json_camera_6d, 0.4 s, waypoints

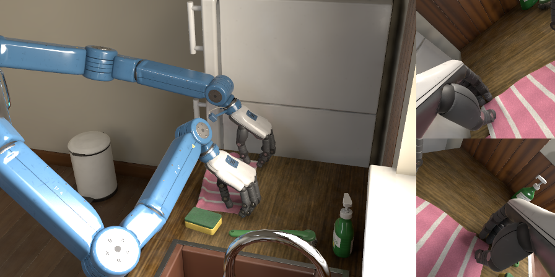R 92 200 1557, 3 86 52, 97 10 -23, 26, tips 21 40 177, 30 88 178, 6 87 178, -18 89 172, -39 89 155. L 159 75 1759, 3 86 51, -96 -11 24, 22, tips 21 -44 177, 30 -87 178, 5 -87 179, -18 -88 173, -39 -89 155. Camera 1001, -4 -86 -52
{"right": {"position": [0.092, 0.200, 1.557], "rotation": [0.253, -0.508, 0.824, 0.967, 0.104, -0.232], "gripper": 0.026, "thumb": [0.021, 0.040, 0.177], "index": [0.030, 0.088, 0.178], "middle": [0.006, 0.087, 0.178], "ring": [-0.018, 0.089, 0.172], "little": [-0.039, 0.089, 0.155]}, "left": {"position": [0.159, 0.075, 1.759], "rotation": [-0.265, 0.502, -0.823, -0.964, -0.112, 0.241], "gripper": 0.022, "thumb": [0.021, -0.044, 0.177], "index": [0.030, -0.087, 0.178], "middle": [0.005, -0.087, 0.179], "ring": [-0.018, -0.088, 0.173], "little": [-0.039, -0.089, 0.155]}}

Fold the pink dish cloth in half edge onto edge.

{"right": {"position": [0.099, 0.204, 1.558], "rotation": [0.252, -0.506, 0.825, 0.967, 0.101, -0.234], "gripper": 0.010, "thumb": [0.021, 0.050, 0.177], "index": [0.030, 0.081, 0.178], "middle": [0.006, 0.079, 0.178], "ring": [-0.018, 0.081, 0.172], "little": [-0.039, 0.080, 0.155]}, "left": {"position": [0.164, 0.079, 1.760], "rotation": [-0.265, 0.506, -0.821, -0.964, -0.111, 0.242], "gripper": 0.002, "thumb": [0.021, -0.055, 0.177], "index": [0.030, -0.077, 0.178], "middle": [0.005, -0.079, 0.177], "ring": [-0.018, -0.079, 0.173], "little": [-0.039, -0.079, 0.155]}}
